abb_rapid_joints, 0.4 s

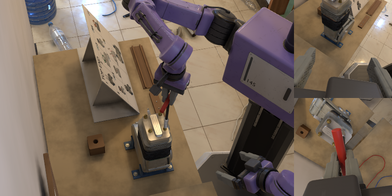R joints 117 59 90 121 68 129 2, 389 -200 456, 0 0 -100, -27 96 0, 13. L joints 106 65 70 124 -27 -53 -48, 395 63 365, -10 -80 -59, -99 13 0, 94. Torso joints 825. Base. Camera 1100 268 1592, -47 -37 -80, -66 75 5
T_ROB_R: MoveAbsJ [117.3,59.2,90.0,120.9,68.0,128.9,2.4], vmax, fine, tool0;
T_ROB_R: g_MoveTo 13.3;
T_ROB_L: MoveAbsJ [106.3,64.6,70.2,124.2,-27.4,-52.9,-47.6], vmax, fine, tool0;
T_ROB_L: g_MoveTo 94.0;
Set_torso [825.5];
Set_base [0.0,0.0,0.0];

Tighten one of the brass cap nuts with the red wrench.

T_ROB_R: MoveAbsJ [120.1,58.8,86.8,120.4,70.2,126.7,-51.0], vmax, fine, tool0;
T_ROB_R: g_MoveTo 10.1;
T_ROB_L: MoveAbsJ [106.4,64.7,70.2,124.3,-27.3,-53.0,-47.5], vmax, fine, tool0;
